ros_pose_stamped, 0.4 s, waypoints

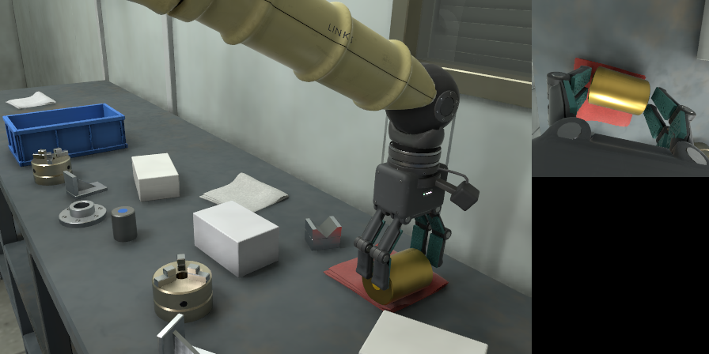R 849 -638 853, 0 -1 -100, -100 3 0, 92. Camera 361 -1016 1219, 53 76 -37, 83 -56 1
pose: {position: {x: 0.8486, y: -0.6378, z: 0.8533}, orientation: {x: 0.696, y: -0.718, z: 0.001, w: 0.004}}
gripper: {position: 0.0920}

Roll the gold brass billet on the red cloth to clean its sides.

pose: {position: {x: 0.8461, y: -0.6650, z: 0.8820}, orientation: {x: 0.696, y: -0.718, z: -0.004, w: 0.005}}
